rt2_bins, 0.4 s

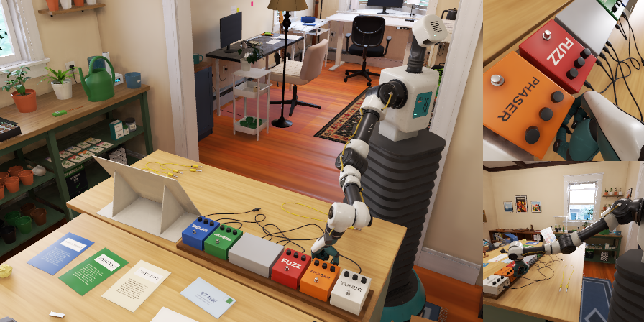R 381 -659 32, 35 23 -91, -74 -52 -42, 1, tips 19 34 107, 19 56 108, 7 44 67, -10 42 59, -22 40 54. Base. Camera 1237 -1397 1051, -80 37 -48, 42 91 0

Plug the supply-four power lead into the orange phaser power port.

0 127 129 128 128 128 128 255 128 128 128 128 128 128 128 128 129 128 127 130 128 128 130 128 128 128
